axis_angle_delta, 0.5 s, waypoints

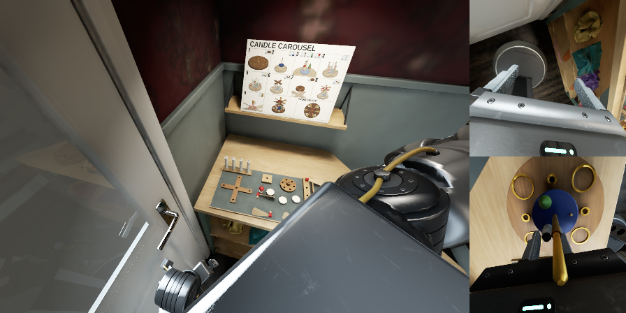R 38 -700 83, -10 -10 -99, -70 72 -1, 29. L 253 -19 60, 13 -22 -97, 7 -97 23, 110. Base. Head -38 47. Camera 114 -51 748, 54 -42 -73, -62 -79 0

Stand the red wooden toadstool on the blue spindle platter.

right position: 6.1 4.7 4.9; rotation: 0.06 -0.02 -1.00 9.2; gripper: 3.8
left position: 0.0 0.1 0.0
base: 0.0 0.0 0.0
